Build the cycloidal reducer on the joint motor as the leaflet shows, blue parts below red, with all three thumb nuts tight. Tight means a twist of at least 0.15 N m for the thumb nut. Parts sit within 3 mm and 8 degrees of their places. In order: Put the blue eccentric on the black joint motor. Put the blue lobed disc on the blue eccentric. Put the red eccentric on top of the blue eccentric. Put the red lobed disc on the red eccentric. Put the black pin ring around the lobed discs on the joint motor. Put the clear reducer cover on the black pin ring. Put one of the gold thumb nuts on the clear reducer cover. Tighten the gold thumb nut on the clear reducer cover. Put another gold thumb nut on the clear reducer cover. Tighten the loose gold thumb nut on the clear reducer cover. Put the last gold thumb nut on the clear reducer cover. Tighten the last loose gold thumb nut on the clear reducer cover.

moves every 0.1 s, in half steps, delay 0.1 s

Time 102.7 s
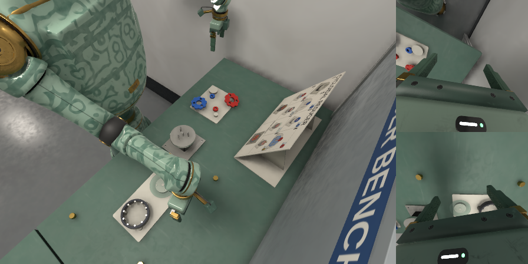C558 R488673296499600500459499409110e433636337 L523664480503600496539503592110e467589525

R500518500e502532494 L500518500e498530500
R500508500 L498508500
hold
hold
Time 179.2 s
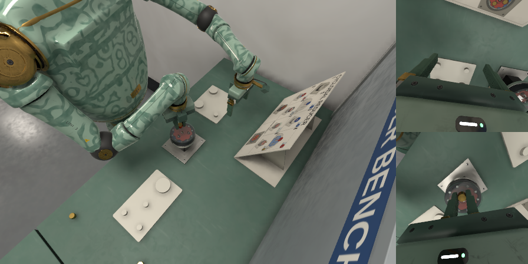C558 R478675366501600500594499535019e424647331 L538675396499600505438503421107e507619458

R502500498500618500500e498500502
R502502498500620500500e500500502
R500502498498620500500e500500500
R500500498500620500500e500500500
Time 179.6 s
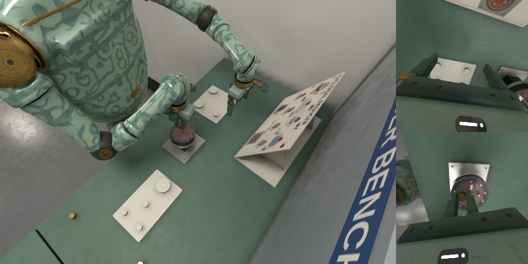C558 R478676368500600500588499452019e423647331 L538675396499600505438503421107e507619458

R500500498500618500500e498502502
R500500498500604500514e500500500
R500500500500524500509
R500500500500436500500e514488471
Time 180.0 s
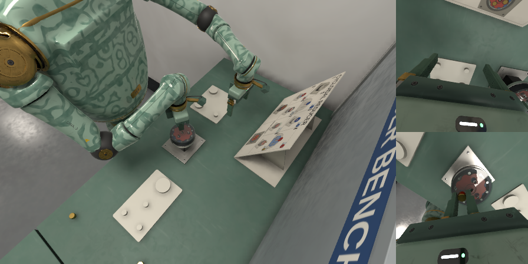C558 R479676369500600499524499403027e423648331 L538675396499600505438503422107e507620458

R500500500500390500500
R500500500500378500500
R498500500500378500500e521478461
R498500500500380500500e516480469
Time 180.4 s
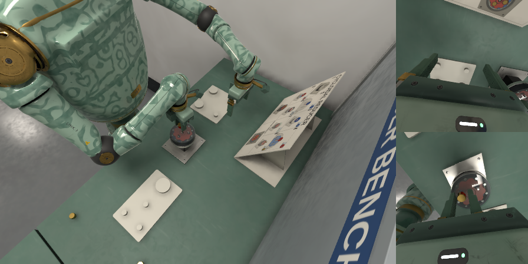C558 R478676368500600499577499436028e427645325 L539675396499600505438503422107e507620458

R500498498500380500500e509490485
R500498498500380500500e502496494
R498498500500380500500e500498496
R498500500500380500500e498500500
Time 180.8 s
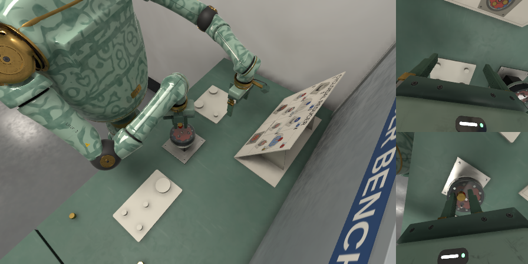C558 R478676366501600499598499518028e429642320 L539675396499600505438503422107e507620458

R498500500500380500500e500502502
R500500502500380500500e500502502
R500498502500380500500e502500500
R498500502500380500500e500500502
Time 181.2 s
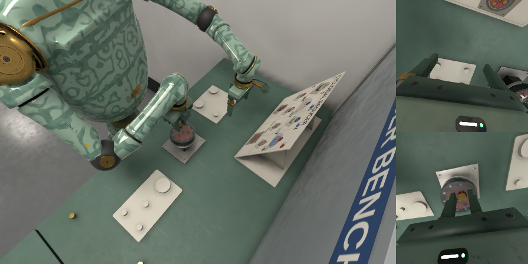C558 R479676365501600500549499587028e429642320 L538675396499600505438503422107e507620458

R498500500500380500500e498500502
R498500500500380500500e500500500
R500500502500380500500e502500500
R500500502500380500500e500502502
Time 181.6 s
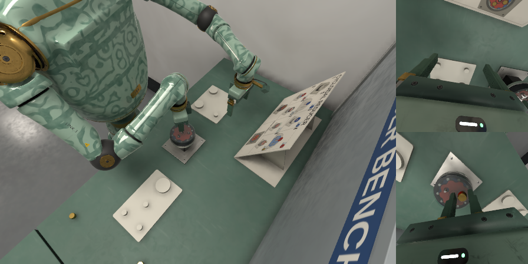C558 R481676366500600501464500593028e429642320 L539675396499600505438503421107e507619458

R500498500500380500500e500500502
R498498500500380500500e500500500
R498498500500380500500e500498498
R500500500500380500500e500500500
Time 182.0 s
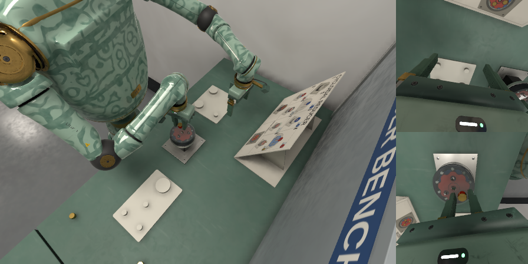C558 R482676367500600500405500533028e429642320 L539675396499600505438503422107e507619458

R500500500500380500500e500500500
R500498500500378502500e504498496
R500498500500378500500
R500500500500396500484
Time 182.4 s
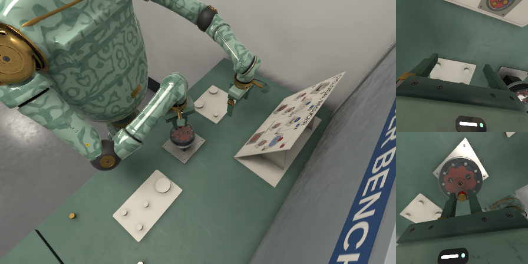C558 R481676369499600500415499448028e430642320 L538675396499600505438503422107e507620458

R500500500500478500500
R500498500500566500500
R500498500500612500500
R502498500500622500500
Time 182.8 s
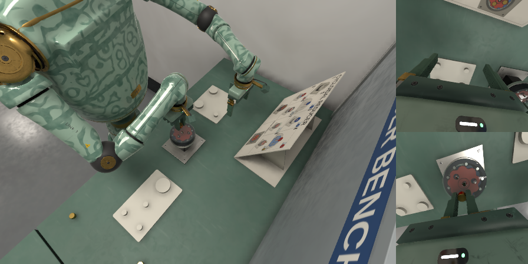C558 R481676369499600499427499431019e430641319 L539675396499600505438503421107e507620458

R502500500500624500490
R502500500500624498500
R502500500500624498500
R502500500500624498500
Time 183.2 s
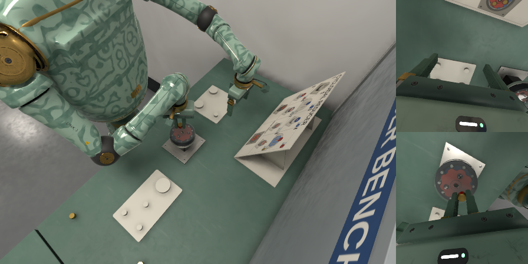C558 R482676367499600500401499512019e426645326 L538675396499600505438503421107e507620458

R502500500500622498500e487510523
R502500500500622498500e494502508
R502500500500622498500e498500502
R502498500498622500500e500500500
